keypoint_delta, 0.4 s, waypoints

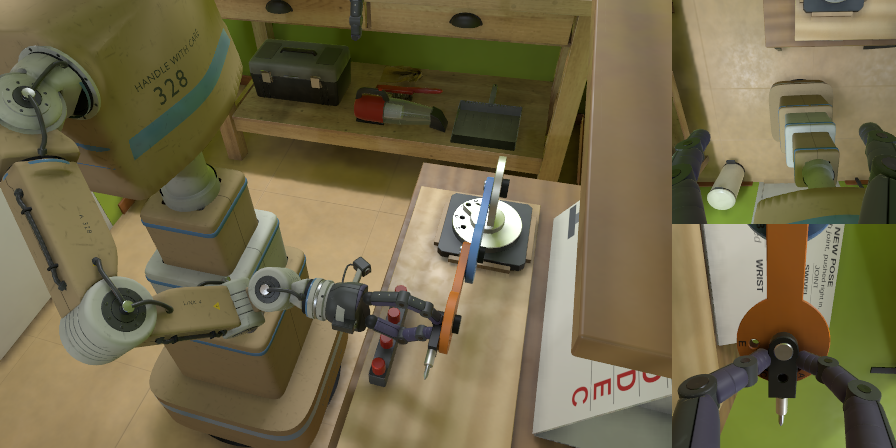R 73 658 403, 95 0 -32, 0 -100 0, 19, tips 0 -19 145, 0 17 146. L 14 424 862, 0 100 0, -30 0 -96, 126, tips 0 75 146, 0 -74 147. Base. Camera 788, -7 74 67, 100 9 0

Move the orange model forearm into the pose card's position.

R512360534497485492502517508t500525488i500466481 L500500500500500501500500501 B500500500
